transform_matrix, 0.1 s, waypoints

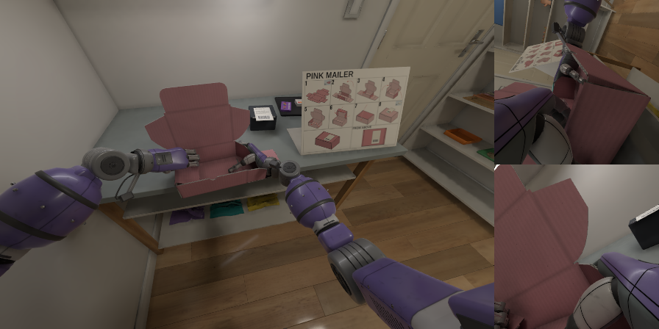R 642 -47 804, 19 94 -30, 96 -11 26, 96, tips 18 -9 123, 22 106 124, 4 107 125, -13 107 122. L 611 115 825, 62 -8 -78, -3 99 -13, 56, tips 15 -12 124, 20 -85 125, 4 -81 125, -12 -79 122. Base. Head -11 46. Camera 187 -16 1230, 68 -14 -72, -20 -98 0
right matrix: -0.206 0.960 0.190 0.642 0.334 -0.114 0.936 -0.047 0.920 0.257 -0.297 0.804; gripper: 0.096; thumb: 0.018 -0.009 0.123; index: 0.022 0.106 0.124; middle: 0.004 0.107 0.125; ring: -0.013 0.107 0.122
left matrix: -0.782 -0.030 0.622 0.611 -0.102 0.992 -0.080 0.115 -0.614 -0.126 -0.779 0.825; gripper: 0.056; thumb: 0.015 -0.012 0.124; index: 0.020 -0.085 0.125; middle: 0.004 -0.081 0.125; ring: -0.012 -0.079 0.122
base: 0.000 0.000 0.000
head: -0.200 0.798

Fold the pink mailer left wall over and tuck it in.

right matrix: -0.229 0.956 0.186 0.640 0.319 -0.107 0.942 -0.044 0.920 0.275 -0.280 0.798; thumb: 0.012 -0.008 0.122; index: 0.022 0.108 0.123; middle: 0.004 0.106 0.125
left matrix: -0.784 -0.021 0.620 0.611 -0.074 0.995 -0.060 0.117 -0.616 -0.093 -0.782 0.815; gripper: 0.047; thumb: 0.015 -0.019 0.123; index: 0.020 -0.081 0.125; ring: -0.012 -0.078 0.122
base: 0.001 0.000 0.000
